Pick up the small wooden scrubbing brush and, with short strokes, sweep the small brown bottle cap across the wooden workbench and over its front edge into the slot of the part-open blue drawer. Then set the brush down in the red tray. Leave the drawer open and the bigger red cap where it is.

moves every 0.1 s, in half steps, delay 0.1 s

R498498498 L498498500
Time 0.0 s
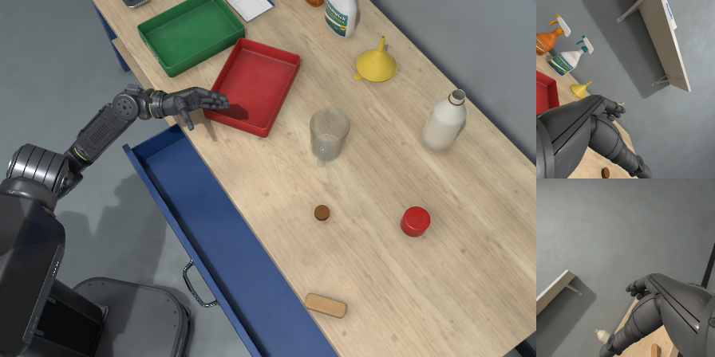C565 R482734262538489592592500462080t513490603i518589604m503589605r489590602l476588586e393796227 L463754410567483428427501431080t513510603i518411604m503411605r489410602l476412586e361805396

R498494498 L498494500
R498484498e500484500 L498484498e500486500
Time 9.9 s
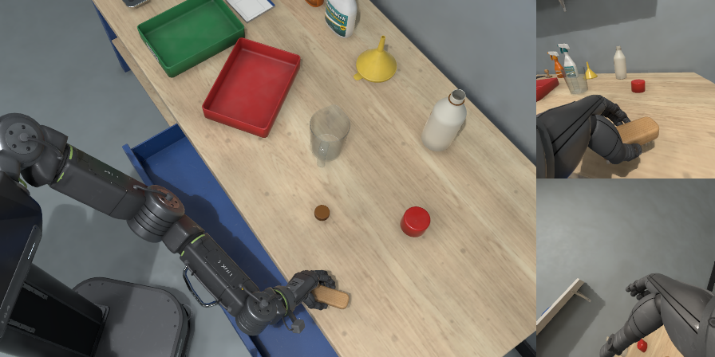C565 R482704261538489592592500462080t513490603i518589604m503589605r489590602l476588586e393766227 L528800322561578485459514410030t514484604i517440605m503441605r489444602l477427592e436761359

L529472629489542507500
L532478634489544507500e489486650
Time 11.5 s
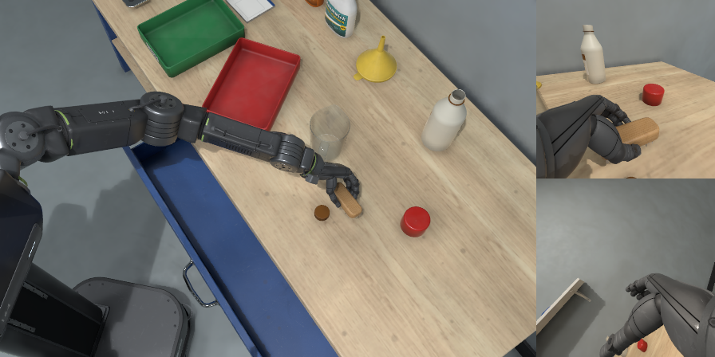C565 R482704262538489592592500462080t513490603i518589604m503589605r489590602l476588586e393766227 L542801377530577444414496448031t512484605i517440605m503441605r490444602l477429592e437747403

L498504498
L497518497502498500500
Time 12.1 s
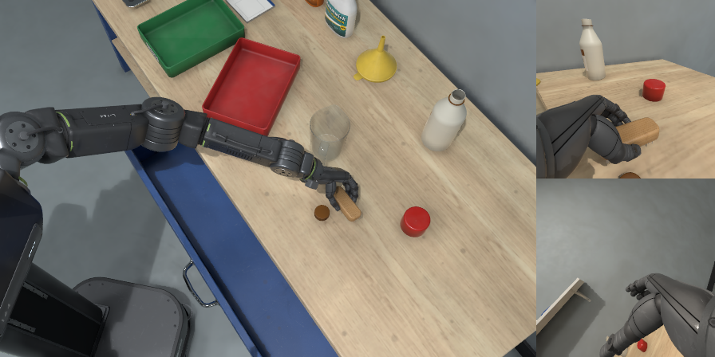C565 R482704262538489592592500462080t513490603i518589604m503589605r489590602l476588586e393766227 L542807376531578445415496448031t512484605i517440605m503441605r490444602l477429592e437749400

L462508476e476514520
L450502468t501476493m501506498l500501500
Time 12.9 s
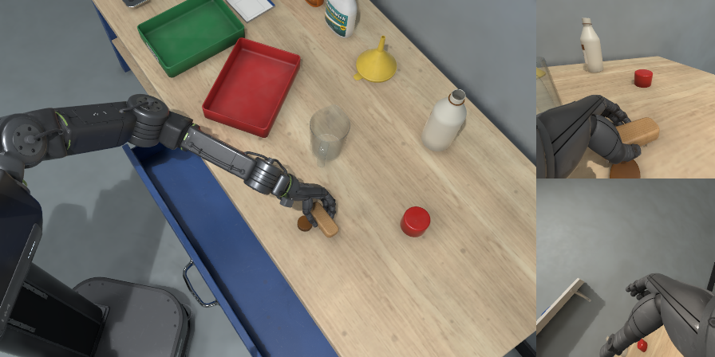C565 R482704262538489592592500462080t513490603i518589604m503589605r489590602l476588586e393766227 L527808366531578445415497447031t512484605i517440605m504441605r490444603l477430592e425756407

L510478508
L522482514
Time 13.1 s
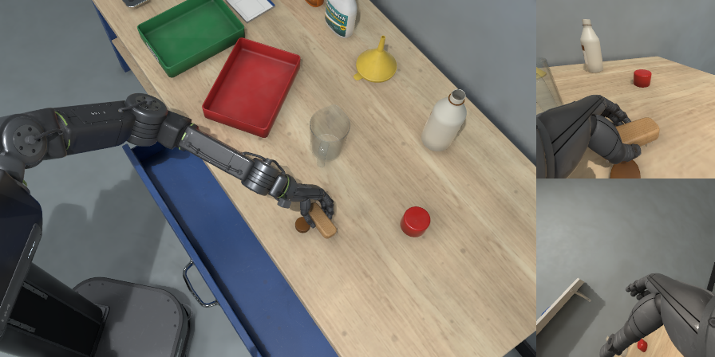C565 R482704262538489592592500462080t513490603i518589604m503589605r489590602l476588586e393766227 L527807366531578445415497448031t512484605i517440605m504441605r490444603l477430592e425756408

L520496514
L508510506
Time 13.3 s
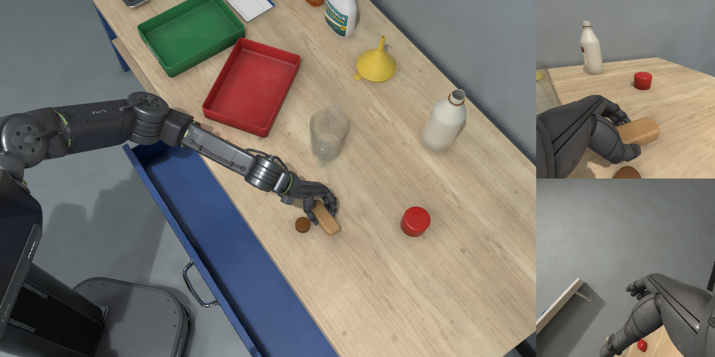C565 R482704262538489592592500462080t513490603i518589604m503589605r489590602l476588586e393766227 L529805368531578445415497448031t512484605i517440605m504441605r490444603l477430592e426754408

L491516496t502476493r500505498l500501500
L474512483
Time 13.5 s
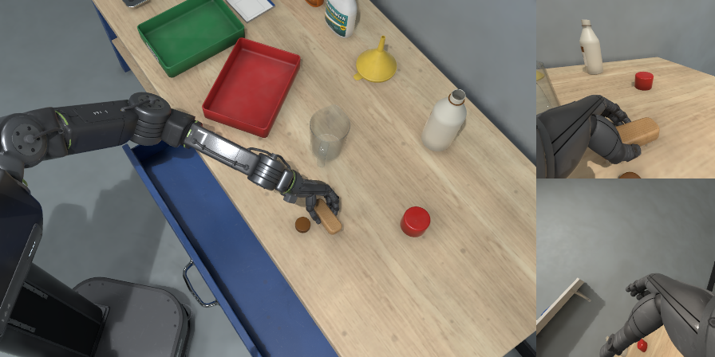C565 R482704262538489592592500462080t513490603i518589604m503589605r489590602l476588586e393766227 L530807368530578445415497448031t512484605i517440605m504441605r490444603l477430592e428754407

L459506472
L447502465
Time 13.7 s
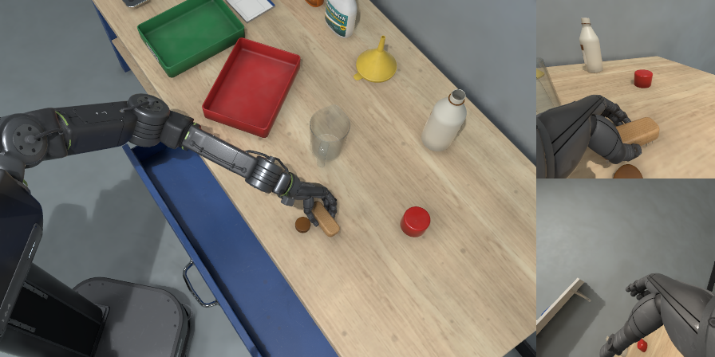C565 R482704262538489592592500462080t513490603i518589604m503589605r489590602l476588586e393766227 L528808367531578445415497448030t513484605i517440605m504441605r489444602l477431592e427755407

L442498462
L440498462
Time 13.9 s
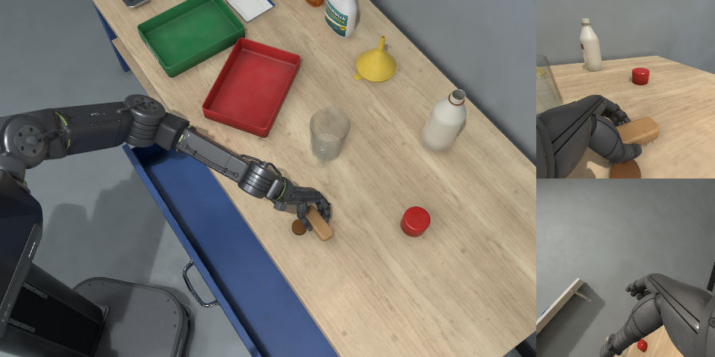C565 R482704262538489592592500462080t513490603i518589604m503589605r489590602l476588586e393766227 L523808364531578445415497448030t513484605i517440605m504441605r489444602l477431592e424757408

L445498465e472512511
L455498471
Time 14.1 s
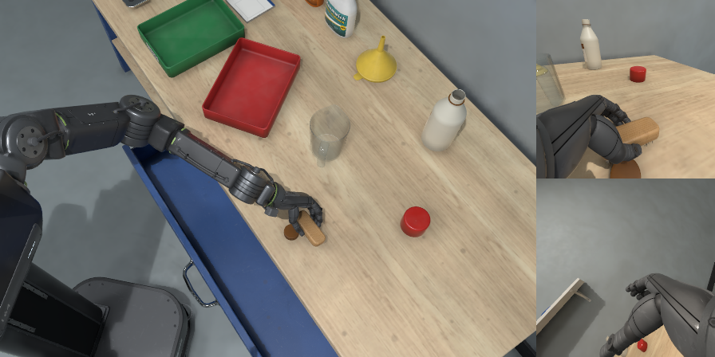C565 R482704262538489592592500462080t513490603i518589604m503589605r489590602l476588586e393766227 L518808361531578445415497448030t513484605i517440605m504441605r489444602l477431592e420759409

L469498480
L483498489m500505498r500503499
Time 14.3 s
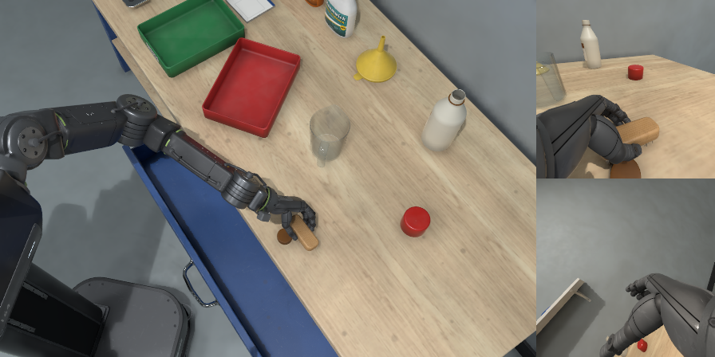C565 R482704262538489592592500462080t513490603i518589604m503589605r489590602l476588586e393766227 L514808358531578445415497448030t513484605i517440605m504441605r489445602l477431592e417760410

hold
hold
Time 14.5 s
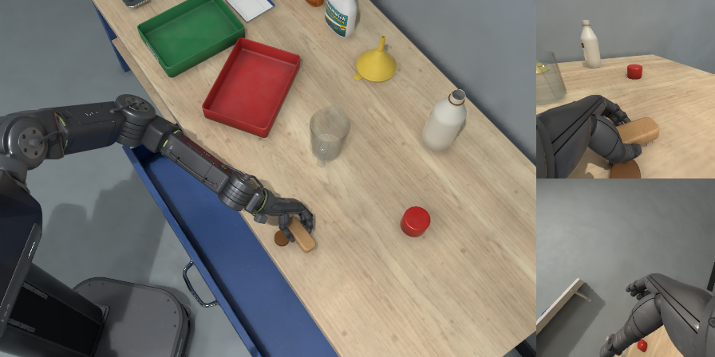C565 R482704262538489592592500462080t513490603i518589604m503589605r489590602l476588586e393766227 L514808358531578445415497448030t513484605i517440605m504441605r489444602l477431592e417760410

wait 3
L497498497
hold
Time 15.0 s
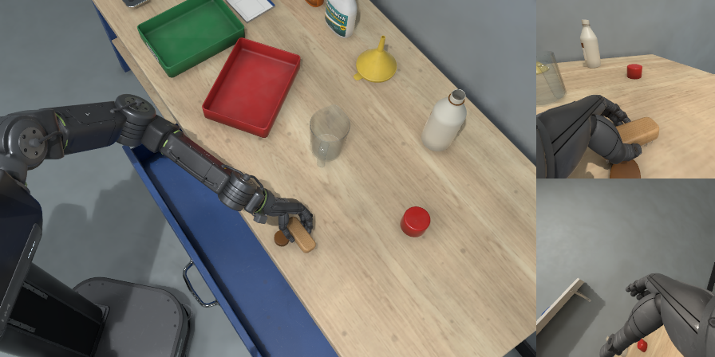C565 R482704262538489592592500462080t513490603i518589604m503589605r489590602l476588586e393766227 L514808358531578445415497448031t513484604i517440605m503441605r489444602l477431592e417760410

hold
hold
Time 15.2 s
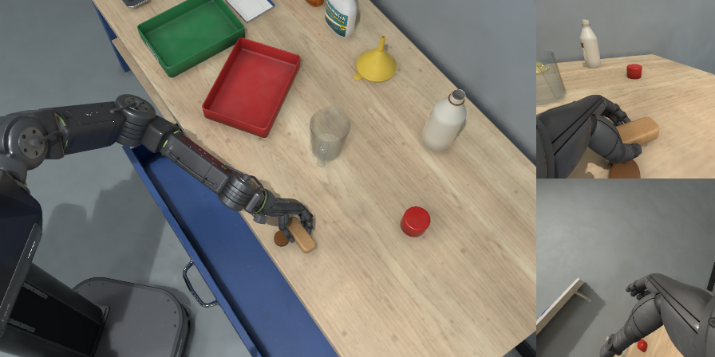C565 R482704262538489592592500462080t513490603i518589604m503589605r489590602l476588586e393766227 L514808357531578445415497448031t513484604i517440605m503441605r489444602l477431592e417760410

hold
L503488505
L509478512t500476493
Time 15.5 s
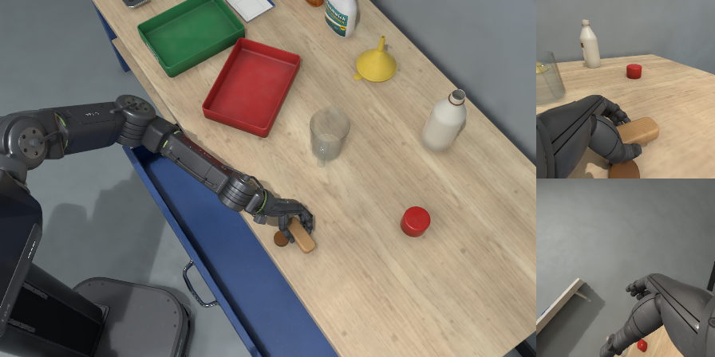C565 R482704262538489592592500462080t513490603i518589604m503589605r489590602l476588586e393766227 L514808357531578445415497448031t513484604i517440605m503441605r489444602l477431592e417760410

L518478518
L523488519
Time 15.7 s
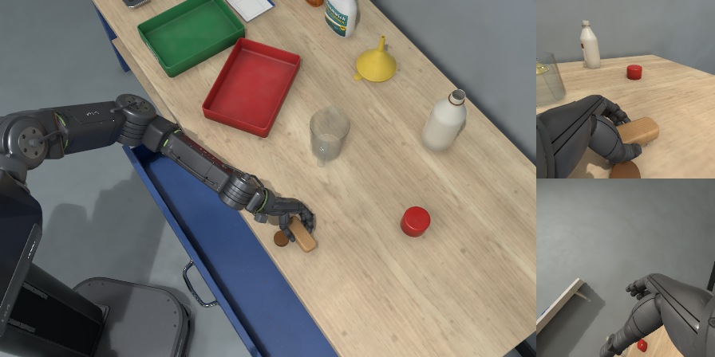C565 R482704262538489592592500462080t513490603i518589604m503589605r489590602l476588586e393766227 L514807358531578445415497448031t513484604i517440605m503441605r489444602l477431592e418759410

L515504511
L500516502
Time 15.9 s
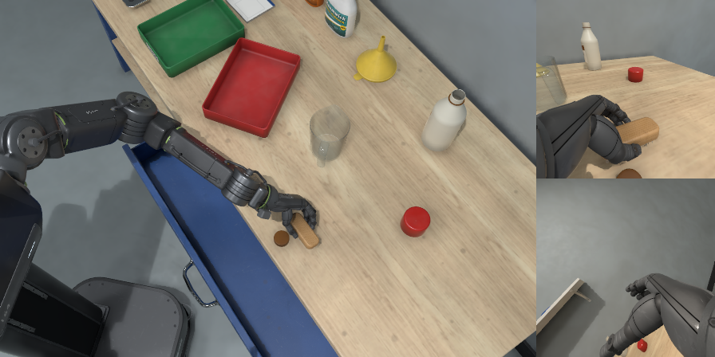C565 R482704262538489592592500462080t513490603i518589604m503589605r489590602l476588586e393766227 L516805360531578445415497448031t513484604i517440605m503441605r489444602l477431592e419758411

L481514488
L465508479
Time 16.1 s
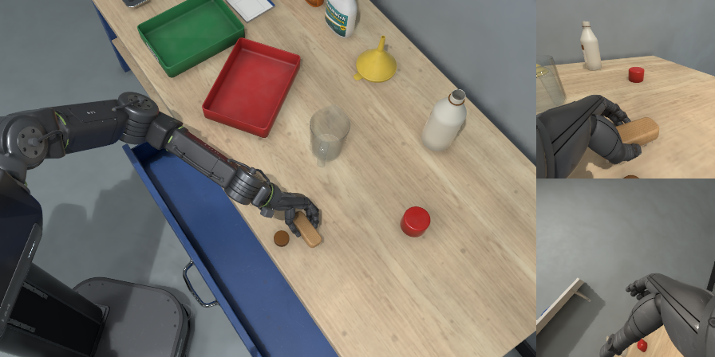C565 R482704262538489592592500462080t513490603i518589604m503589605r489590602l476588586e393766227 L517807360530578445415497448031t513484604i517440605m503441605r489444602l477431592e419758410

L452502470
L445500463
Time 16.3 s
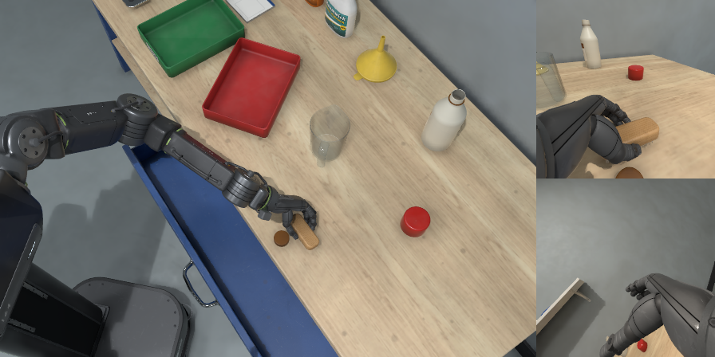C565 R482704262538489592592500462080t513490603i518589604m503589605r489590602l476588586e393766227 L515808359530578445415497448031t513484604i517440605m503441605r489444602l477431592e418760410

L442500462
L442500462
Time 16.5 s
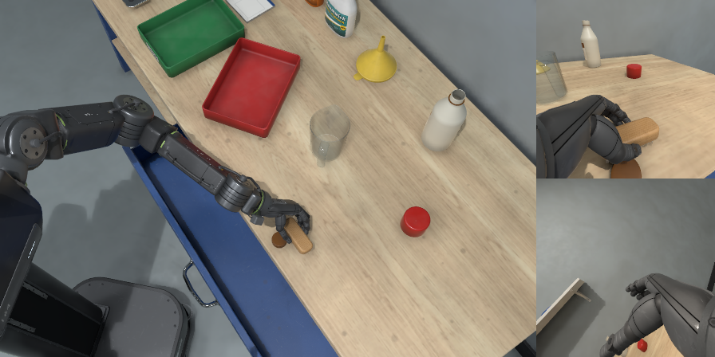C565 R482704262538489592592500462080t513490603i518589604m503589605r489590602l476588586e393766227 L511808356531578445415497448031t513484604i517440605m503441605r489444602l477431592e415761410

L450498468
L460498476e484506502
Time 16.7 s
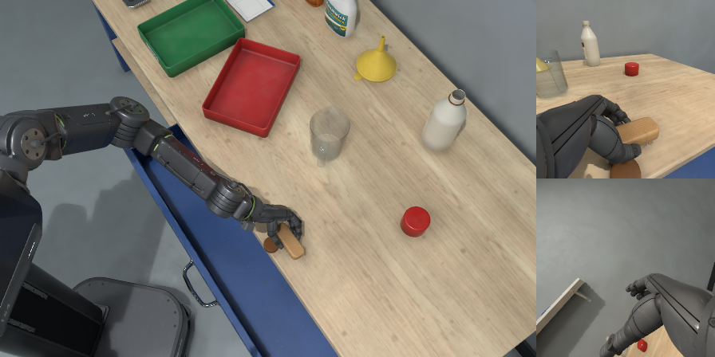C565 R482704262538489592592500462080t513490603i518589604m503589605r489590602l476588586e393766227 L506808353531578445415497448031t513484604i517440605m503441605r489444602l477431592e412763410

L476498485
hold
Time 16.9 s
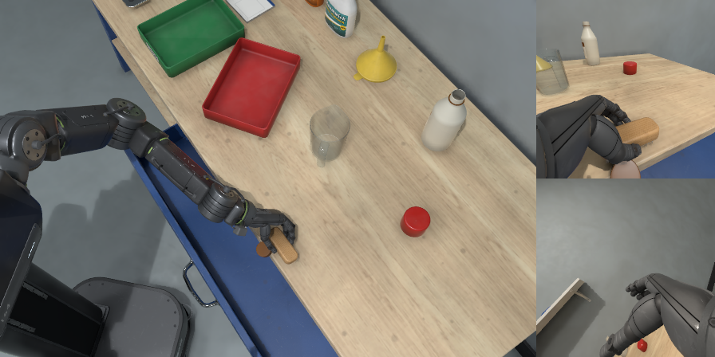C565 R482704262538489592592500462080t513490603i518589604m503589605r489590602l476588586e393766227 L502808350531578445415497448031t513484604i517440605m503441605r489444602l477431592e410764410

hold
hold
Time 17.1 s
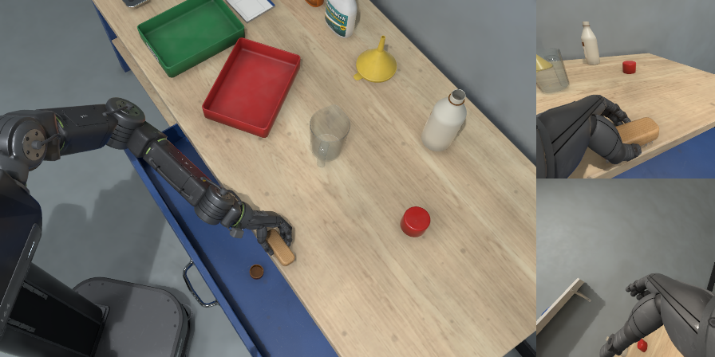C565 R482704262538489592592500462080t513490603i518589604m503589605r489590602l476588586e393766227 L501808350531578445415497448031t513484604i517440605m503441605r489444602l477431592e410764410

L498498500
L497490503
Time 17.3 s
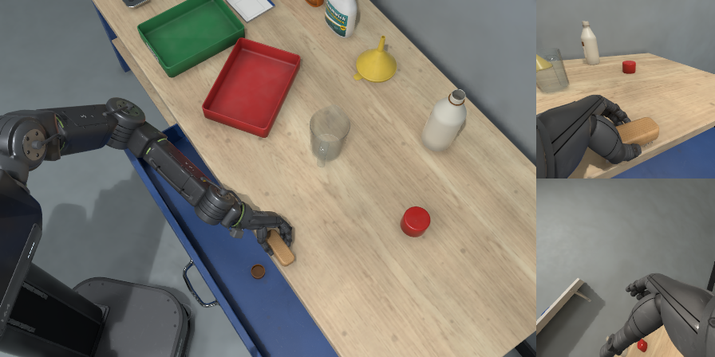C565 R482704262538489592592500462080t513490603i518589604m503589605r489590602l476588586e393766227 L501808350531578445415497448031t513484604i517440605m503441605r489444602l477431592e410764410

L494474508
L490458519500498498500
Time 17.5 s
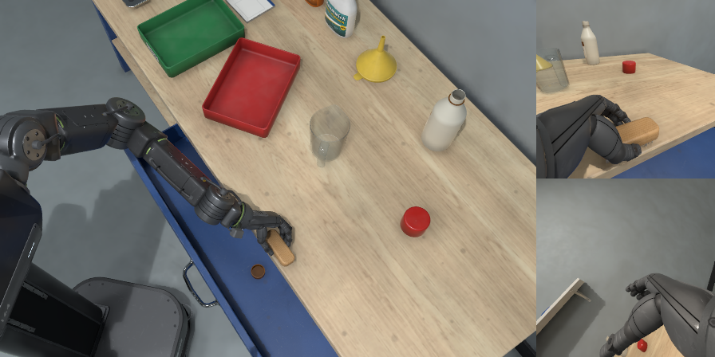C565 R482704262538489592592500462080t513490603i518589604m503589605r489590602l476588586e393766227 L501808350531578445415497448031t513484604i517440605m503441605r489444602l477431592e410764410

L484448536500496498500
L476446559502494498500
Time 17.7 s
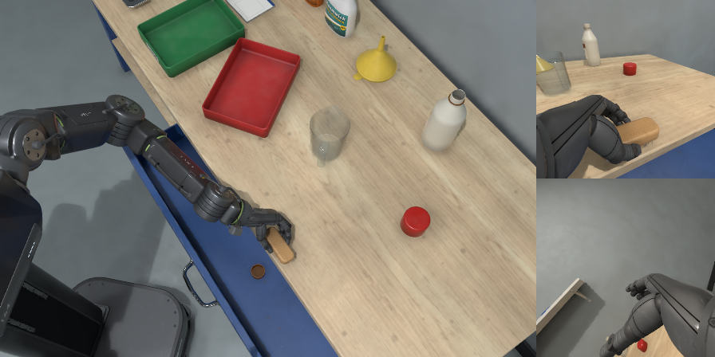C565 R482704262538489592592500462080t513490603i518589604m503589605r489590602l476588586e393766227 L501805351531578445415497448031t513484604i517440605m503441605r489444602l477431592e410762412

L471448582503490497500
L465454600503488497500e463434574
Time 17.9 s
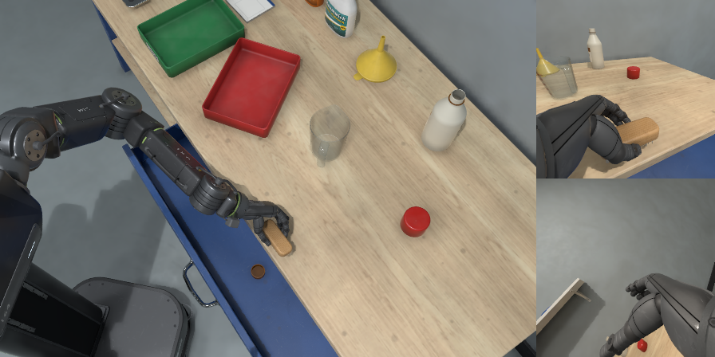C565 R482704262538489592592500462080t513490603i518589604m503589605r489590602l476588586e393766227 L499800355532577446416498446031t513484604i517440605m503441605r489444602l477431592e408760416

L465462617503484495500e458422577
L465468627505484495500
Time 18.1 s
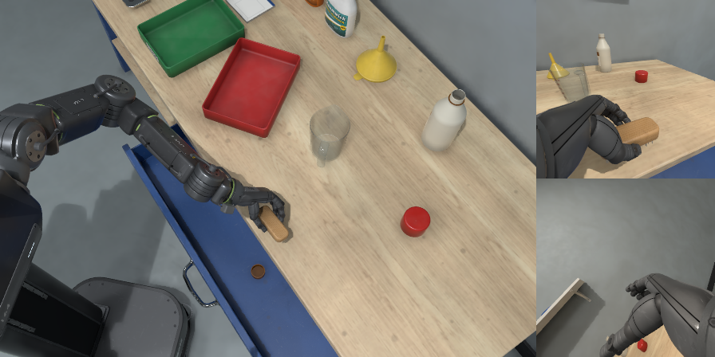C565 R482704262538489592592500462080t513490603i518589604m503589605r489590602l476588586e393766227 L497796363535578448418499443031t513484604i517440605m503441605r489444602l477431592e405755422

L466474631507482494500
L468478632507482494500
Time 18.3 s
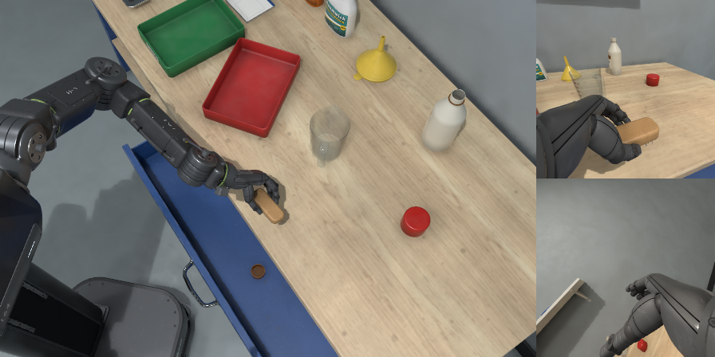C565 R482704262538489592592500462080t513490603i518589604m503589605r489590602l476588586e393766227 L493793377540578451421501438031t513484604i517440605m503441605r489444602l477431592e399743432

L471480634507480494500e466400551
L475484635507480494500
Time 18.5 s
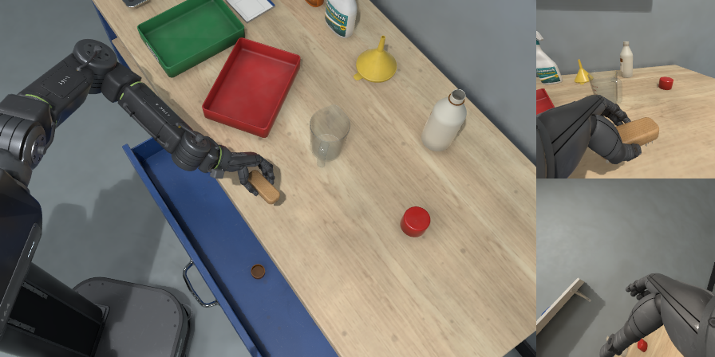C565 R482704262538489592592500462080t513490603i518589604m503589605r489590602l476588586e393766227 L491791385542578454424503435031t513484604i517440605m503441605r489444602l477431592e397739435

L479486634507480494500
L483490633507480494500
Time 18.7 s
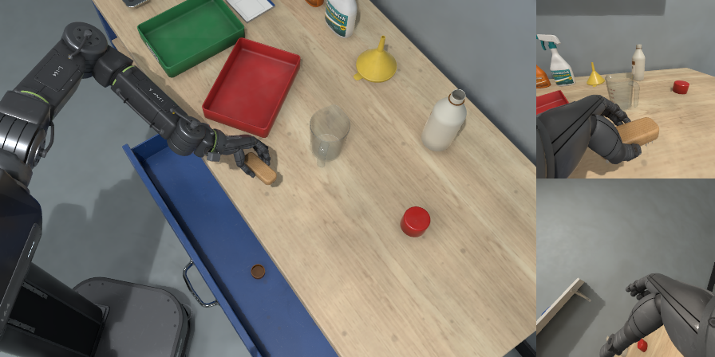C565 R482704262538489592592500462080t513490603i518589604m503589605r489590602l476588586e393766227 L489790397546578458428506431031t513484604i517440605m503441605r489444602l477431592e394730439

L484490637507478494500
L487494640507478494500
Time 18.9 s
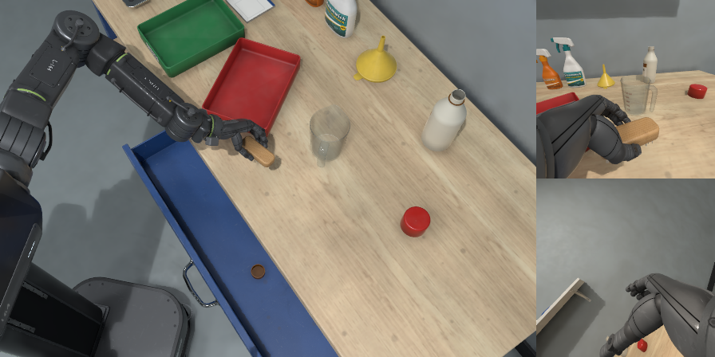C565 R482704262538489592592500462080t513490603i518589604m503589605r489590602l476588586e394766227 L488789408550578461431508428031t513484604i517440605m503441605r489444602l477431592e390726441

L487498642507478494500
L491504641507480494500
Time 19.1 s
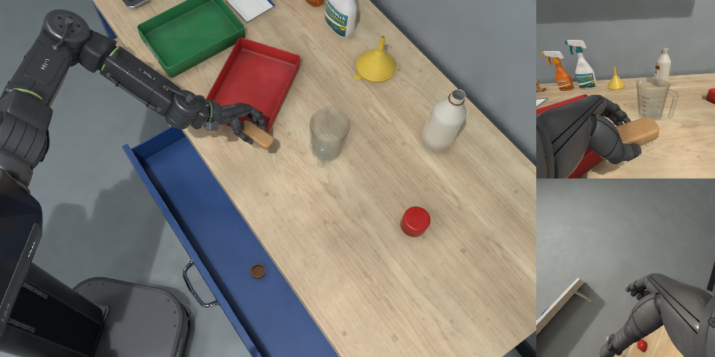C565 R482704262538489592592500462080t513490603i518589604m503589605r489590602l476588586e394766227 L488789419553578466436510424031t513484604i517440605m503441605r489444602l477431592e385726441

L495512641507480494500
L498520636507482494500
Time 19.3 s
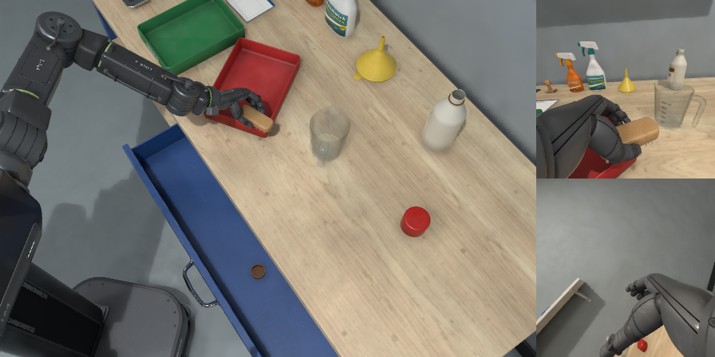C565 R482704262538489592592500462080t513490603i518589604m503589605r489590602l476588586e394766227 L487789431556577470440512421031t513484604i517440605m503441605r489444602l477431592e382728441

L500532629505484495500
L501544615505486497500
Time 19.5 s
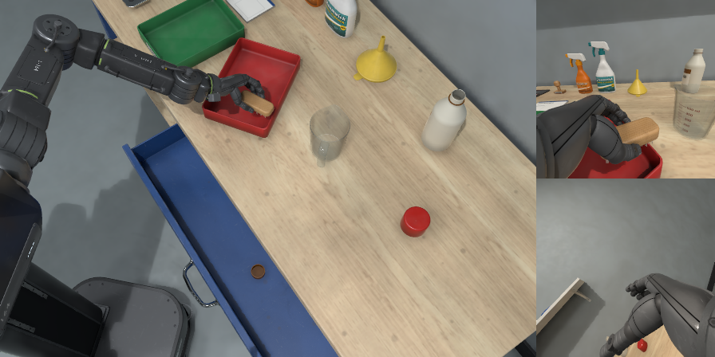C565 R482704262538489592592500462080t513490603i518589604m503589605r489590602l476588586e394766227 L487790443558577474445514418031t513484604i517440605m503441605r489444602l477431592e381729440

L503556594
L501562569502492500500
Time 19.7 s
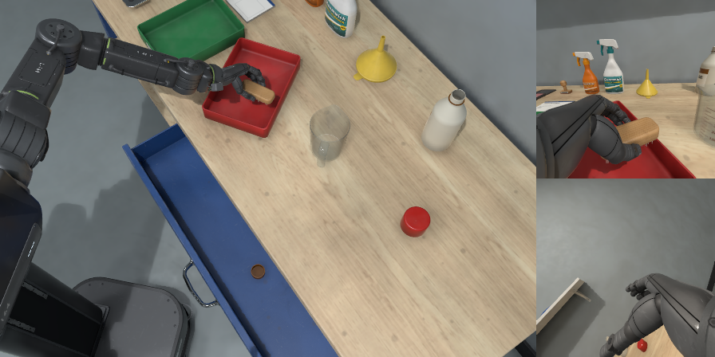C565 R482704262538489592592500462080t513490603i518589604m503589605r489590602l476588586e394766227 L488794454560576477448516416031t513484604i517440605m503441605r489444602l477431592e382732439

L502564545502496500500
L499558525
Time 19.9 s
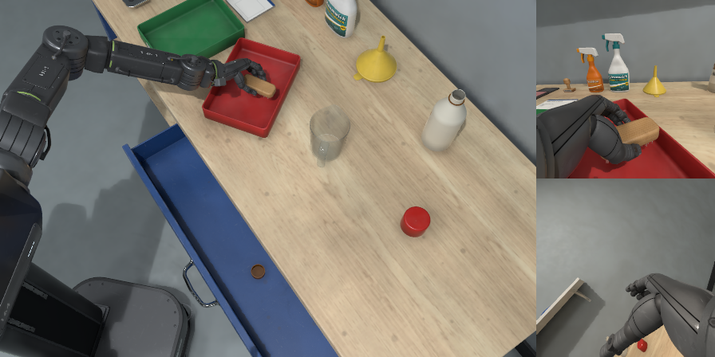C565 R482704262538489592592500462080t513490603i518589604m503589605r489590602l476588586e394766227 L489799461561576479450516415031t513484604i517440605m503441605r489444602l477431592e384736438

L498546511
L497532503
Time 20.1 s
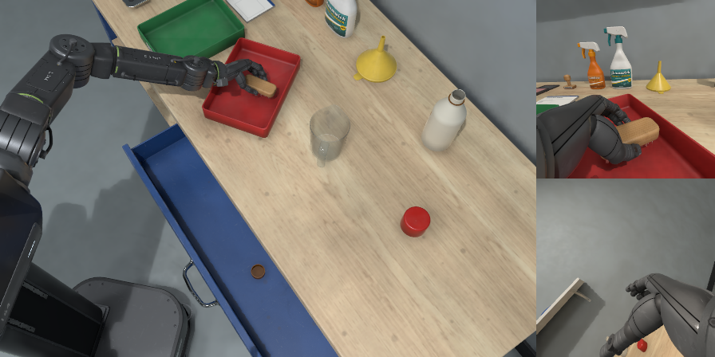C565 R482704262538489592592500462080t513490603i518589604m503589605r489590602l476588586e394766227 L489804464561576479450517415031t513484604i517440605m503441605r489444602l477431592e386741435

hold
Lt499476493i500514496m500505499r501504499
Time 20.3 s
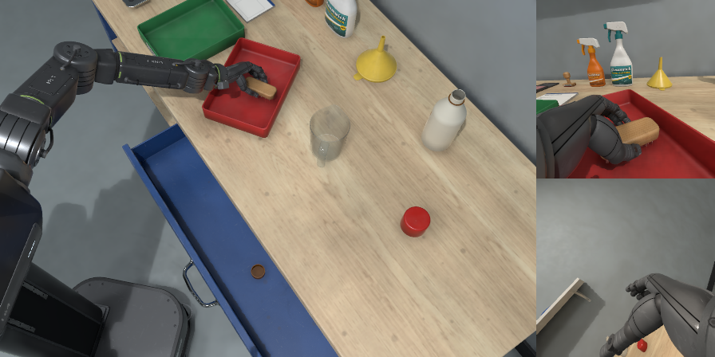C565 R482704262538489592592500462080t513490603i518589604m503589605r489590602l476588586e393766227 L489808464561576480450517415031t513484604i517440605m503441605r489444602l477431592e387744434

hold
L498504498
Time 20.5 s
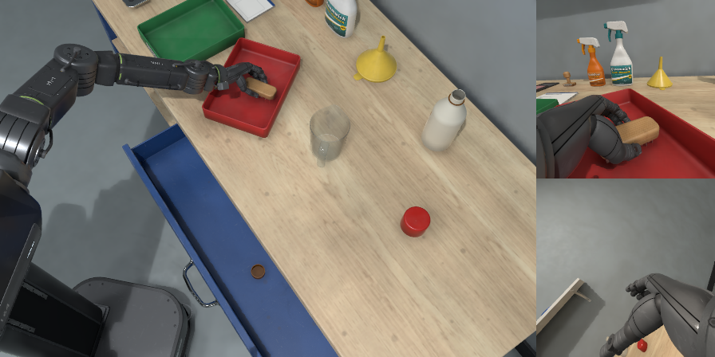C565 R482704262538489592592500462080t513490603i518589604m503589605r489590602l476588586e393766227 L489808464561576480451517415030t513483604i518439605m503441605r489444602l477431592e387744434

hold
Lt498481495i500512497m500505499r500503499
L498504498t499493499i500505499m500502500r500501500
Lt500501500i500499500m500499500r500499500
Lt500501500m500499500r500499500l500498500
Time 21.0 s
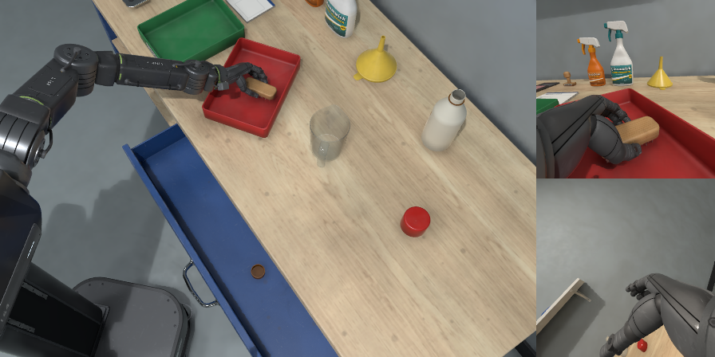C565 R482704262538489592592500462080t513490603i518589604m503589605r489590602l476588586e394766227 L489808464561576480451517415031t514484604i518439605m503440605r490443602l477431592e387744434

Lt499502500i500498500m500498500r500498500l500497500
Lt500502500i500498500m500498500r500497500l500498500
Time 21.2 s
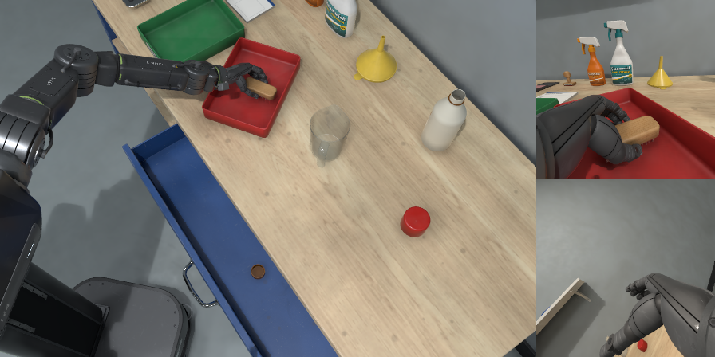C565 R482704262538489592592500462080t513490603i518589604m503589605r489590602l476588586e394766227 L489809464561576480451517415034t514485604i518438605m503439606r490443602l477431592e388744433

Lt500505500i500495500m500494500r500494500l501497500
Lt499509500i500490500m500489500r500489500l500493499
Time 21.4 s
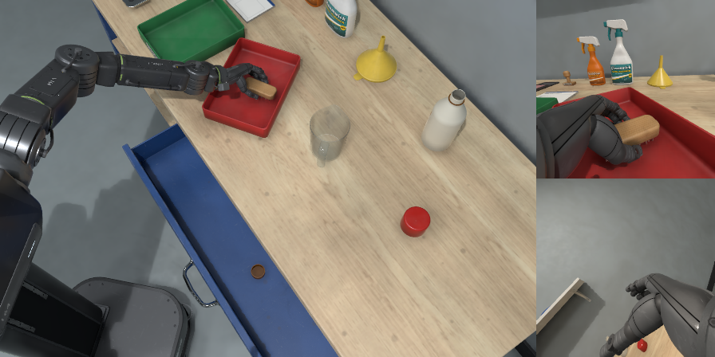C565 R482704262538489592592500462080t513490603i518589604m503589605r489590602l476588586e394766227 L489809464561577480451517415036t514486604i518437605m503438606r490441602l477428592e388745433

Lr500489500
Lt499505500r500490500l500496498
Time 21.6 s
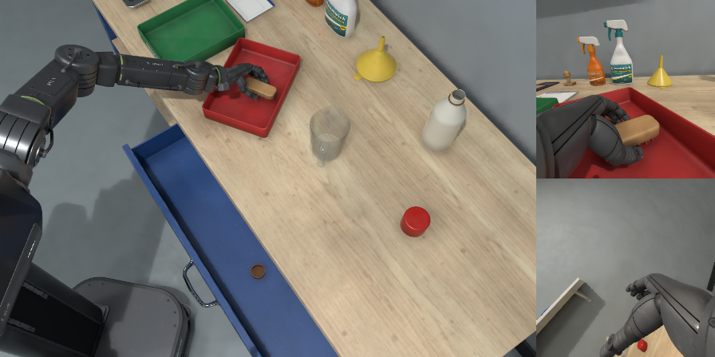C565 R482704262538489592592500462080t513490603i518589604m503589605r489590602l476588586e394766227 L489809464561577480451517415044t513490605i518432605m503433606r490437602l477425592e387745433

Ll500499500
Ll499500500
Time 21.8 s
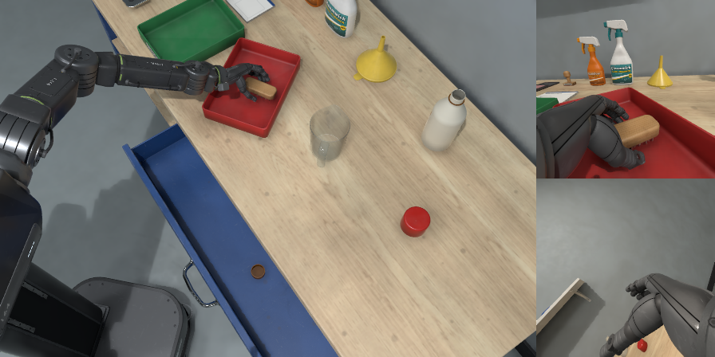C565 R482704262538489592592500462080t513490603i518589604m503589605r489590602l476588586e394766227 L489809464561577480451517415054t513495605i518427605m503428606r490428602l477423591e387745433

L498496498t500501500i499498500m500498500r500497500l499499500
L498482498t500503500i499497500m500496500r500496500l500499500
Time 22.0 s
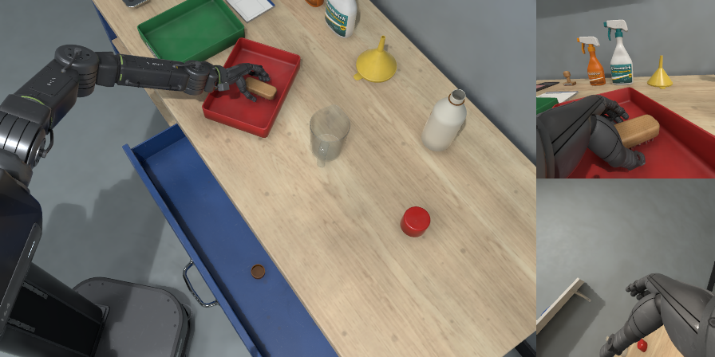C565 R482704262538489592592500462080t513490603i518589604m503589605r489590602l476588586e394766227 L489809464561577480451517415055t513495605i518427605m503428606r490427602l477423591e387745433

L496464499t500502500i500498500m500497500r500498500l501500500
L494442499t500507500i500494500m500493500r500494500l500496498e490446527
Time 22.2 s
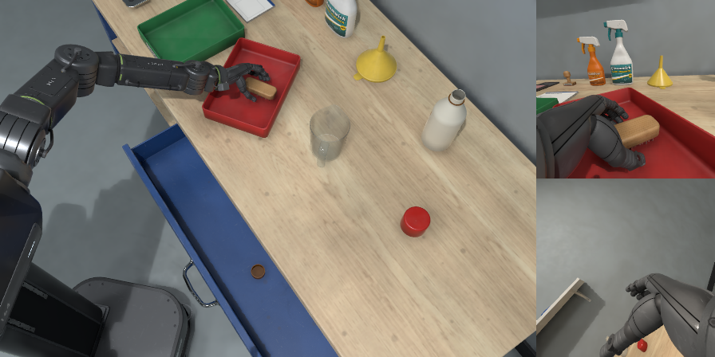C565 R482704262538489592592500462080t513490603i518589604m503589605r489590602l476588586e394766227 L489808464561577480451517415057t513496605i517425605m503426606r490425602l476422591e387744434

L488428503t500511500i500492501m500489500r500491500l500493497e487430532
L482412504t500513499i500488499m500487500r500488500
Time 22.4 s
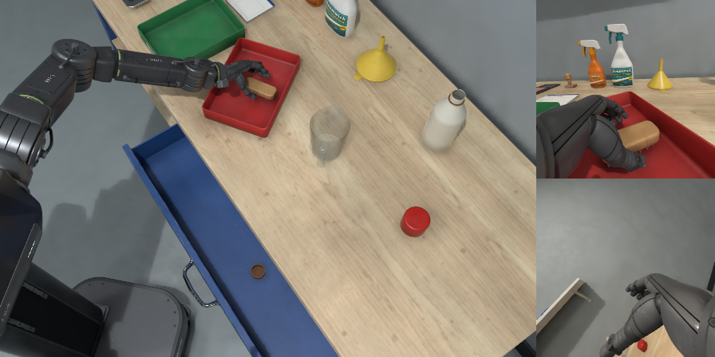C565 R482704262538489592592500462080t513490603i518589604m503589605r489590602l476588586e394766227 L489804464561577480451517415062t512498605i518423605m503423606r490423602l477422591e386741436

L476404503r500491500l500494497
L474404504i500495498r500494500l500495497
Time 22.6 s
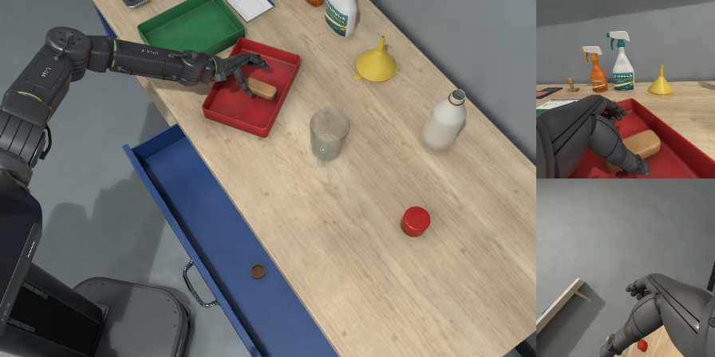C565 R482704262538489592592500462080t513490603i518589604m503589605r489590602l476588586e393766227 L487798465561577480451517414079t512507604i518415606m503415606r489416603l477417589e384734438

L472412504e462442515
L474426504i500498499e456464506
